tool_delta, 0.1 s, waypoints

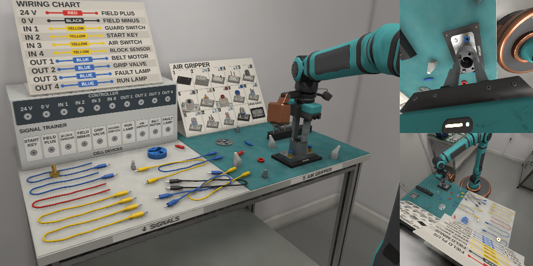R 341 402 1062, 1 100 1, 50 0 -86, 31. Base. Camera 485, 1 35 94, 100 -2 0

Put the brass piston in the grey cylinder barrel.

R496497490500500500500 B500499500
